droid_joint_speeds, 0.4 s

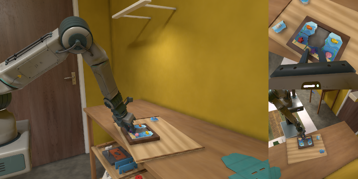R joints 34 55 40 113 -123 15 -98, 637 31 47, 49 21 -84, 40 -92 1, 30. Torso joints 556. Camera 212 -793 423, 48 86 -17, 87 -49 -4

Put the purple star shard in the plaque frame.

[-0.03, -0.08, -0.04, 0.01, 0.07, -0.06, -0.02, 0.73, 0.000]
